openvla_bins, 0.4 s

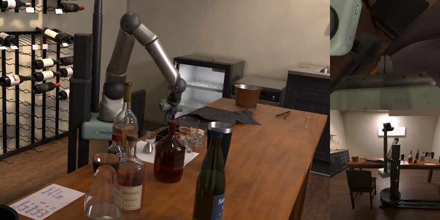R 10 49 2075, -24 74 63, 93 -1 37, 2. Base. Camera 1331, 8 -97 -24

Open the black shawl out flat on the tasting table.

113 135 131 128 127 127 80 128 128 128
